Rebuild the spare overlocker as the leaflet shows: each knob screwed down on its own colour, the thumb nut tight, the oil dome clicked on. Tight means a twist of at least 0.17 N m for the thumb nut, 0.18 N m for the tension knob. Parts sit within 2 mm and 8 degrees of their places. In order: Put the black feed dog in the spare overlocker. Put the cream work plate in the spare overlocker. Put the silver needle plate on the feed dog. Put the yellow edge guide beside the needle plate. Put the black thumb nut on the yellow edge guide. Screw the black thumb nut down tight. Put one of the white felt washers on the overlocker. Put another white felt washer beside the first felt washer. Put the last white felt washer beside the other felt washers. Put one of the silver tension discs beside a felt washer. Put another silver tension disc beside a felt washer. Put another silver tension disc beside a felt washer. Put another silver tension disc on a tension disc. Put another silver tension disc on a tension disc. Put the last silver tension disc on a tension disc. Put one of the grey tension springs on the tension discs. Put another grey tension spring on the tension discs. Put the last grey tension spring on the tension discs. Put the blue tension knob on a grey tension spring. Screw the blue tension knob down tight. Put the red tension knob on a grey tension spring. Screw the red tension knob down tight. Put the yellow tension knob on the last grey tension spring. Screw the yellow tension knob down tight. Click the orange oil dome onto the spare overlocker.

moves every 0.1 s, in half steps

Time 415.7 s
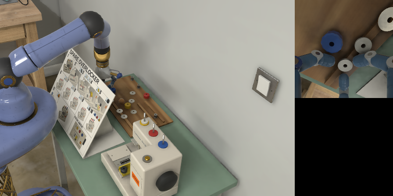C537 R457752596500600499419500442033t500475633i521513633m479512633e455636536

Rt500505500i495497500m505497500
Rt500505500
Rt500504500i495497500m505497500
Rt500503500i495497500m505497500
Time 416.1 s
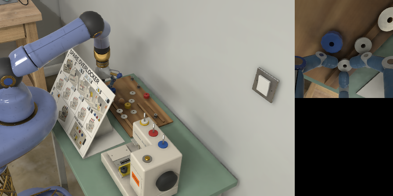C537 R457752596500600499419500442021t500481633i516509633m484509633e455636536

Rt500503500i495497500m505497500
Rt500504500i499500499m500500499
Rt500504500
Rt500501498i496498497m504498497
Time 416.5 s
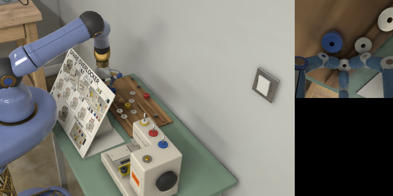C537 R457752596501600499419500442018t500484633i515509633m484509633e455635536

Rt500502497i493495496m508496496
Rt500503497i492494496m509495495
Rm510496495
Rt500505497i491495495m510496495
